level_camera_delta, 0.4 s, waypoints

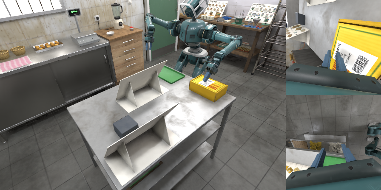R 19 654 1685, -16 97 -19, 63 25 74, 52. L 436 694 1079, -54 71 -45, 55 71 45, 16. Base. Camera 1634, -4 60 80, 100 6 0

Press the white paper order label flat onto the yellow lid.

R500500500 L511520508500500500500 B500500500
